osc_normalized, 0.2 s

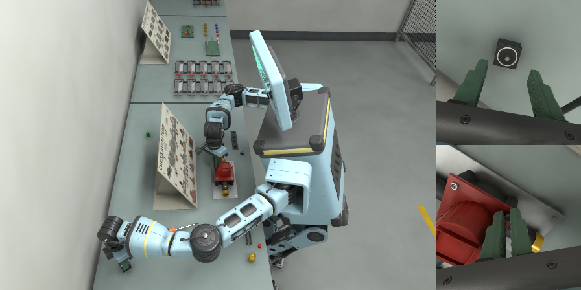R 365 11 65, -13 6 -99, 89 -43 -14, 8. L 550 573 65, -1 0 -100, -82 57 1, 50. Base. Camera 88 1047 1260, 18 -69 -70, -95 -30 4

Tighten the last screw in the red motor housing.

[0.002, -0.001, -0.001, -0.084, 0.035, -0.666, 1.00, 0.000, 0.000, 0.000, 0.000, 0.000, 0.000, 0.10, 0.000, 0.000, 0.000]
